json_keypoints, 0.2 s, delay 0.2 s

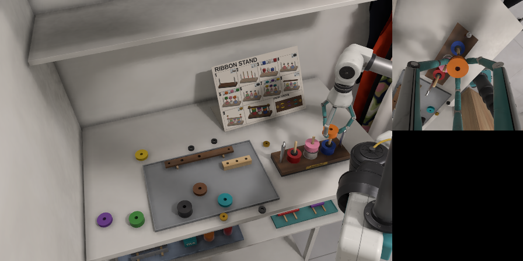R 192 -489 171, 0 -1 -100, -73 68 -1, 49, tips 0 -30 199, 26 16 199, -27 16 199. Base. Camera 167 563 1133, 36 -62 -70, -89 -45 -7
{"arm": {"points": [191.2, -488.1, 290.9, 216.8, -512.1, 171.1, 166.3, -465.2, 170.8], "thumb": [0.0, -30.4, 198.6], "index": [26.4, 15.6, 199.0], "middle": [-26.9, 16.3, 198.8]}, "base": [0.0, 0.0, 0.000]}

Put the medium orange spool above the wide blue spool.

{"arm": {"points": [186.9, -503.6, 290.2, 206.9, -522.5, 170.3, 167.6, -486.0, 170.0], "thumb": [0.0, -16.4, 195.6], "index": [8.2, 4.7, 193.9], "middle": [-7.2, 5.0, 192.9]}, "base": [0.0, 0.1, 0.000]}
